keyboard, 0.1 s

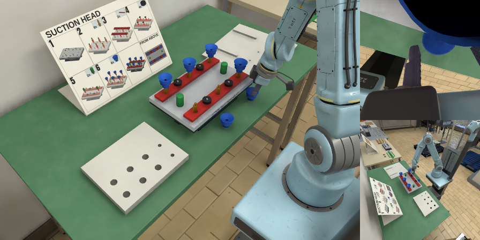R 259 709 793, -22 98 4, 23 1 97, 60. Base. Camera 769, 0 73 68, 100 0 0

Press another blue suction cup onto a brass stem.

> a1 f4 w1 x3
